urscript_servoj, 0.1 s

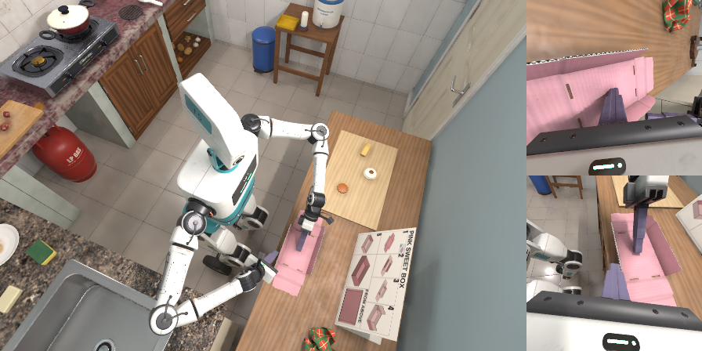R joints 58 79 -84 131 -84 36 -39, 342 -140 56, 17 69 -70, 97 -23 1, 0. L joints 77 30 -101 99 -87 36 64, 432 -58 16, 3 -65 -76, 2 -76 65, 0. Torso joints 315. Base. Camera 424 -457 1356, -20 44 -87, 91 42 0
servoj([1.0198, 1.3793, -1.4656, 2.2852, -1.4642, 0.6204, -0.6838]) # right
rq_move(255) # right
servoj([1.3517, 0.5218, -1.7703, 1.7319, -1.5148, 0.6317, 1.1101]) # left
rq_move(255) # left
set_torso([0.315])
set_base([0.000, 0.000, 0.0000])

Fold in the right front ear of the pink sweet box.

servoj([0.9686, 1.4757, -1.4686, 2.2611, -1.3094, 0.6057, -0.9074]) # right
servoj([1.3422, 0.5053, -1.7949, 1.7047, -1.5332, 0.6477, 1.1175]) # left
set_torso([0.314])
set_base([0.000, 0.000, 0.0001])
